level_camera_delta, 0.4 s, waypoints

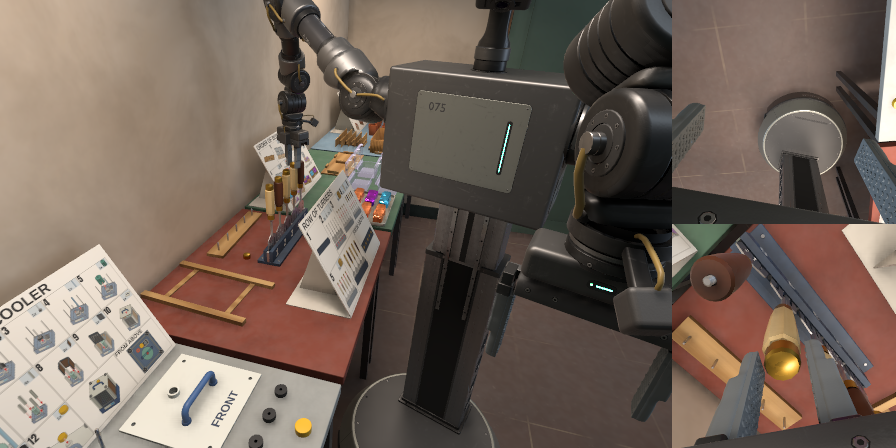R -133 476 1328, 0 100 0, 74 0 -68, 31. L 215 282 260, 0 100 0, -83 0 56, 110. Camera 747, 2 47 88, 100 -3 0

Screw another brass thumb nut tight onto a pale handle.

R500500500500403500469 L500500500
